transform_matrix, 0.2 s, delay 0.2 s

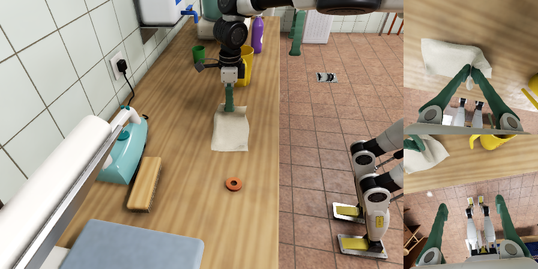R 512 16 220, 0 0 -100, 0 -100 0, 124. L 701 175 60, 0 0 -100, 10 -99 0, 2. Camera 600 881 567, 21 -72 -66, -97 -22 -7
right matrix: 1.000 0.001 0.000 0.512 0.001 -1.000 0.001 0.016 0.000 -0.001 -1.000 0.220; gripper: 0.124
left matrix: 0.995 0.104 0.004 0.701 0.104 -0.995 0.001 0.175 0.004 0.000 -1.000 0.060; gripper: 0.002

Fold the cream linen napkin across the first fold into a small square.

right matrix: 1.000 0.000 0.000 0.512 0.000 -1.000 0.000 0.017 0.000 0.000 -1.000 0.220
left matrix: 0.995 0.104 -0.001 0.694 0.104 -0.995 0.001 0.238 -0.001 -0.001 -1.000 0.062; gripper: 0.001
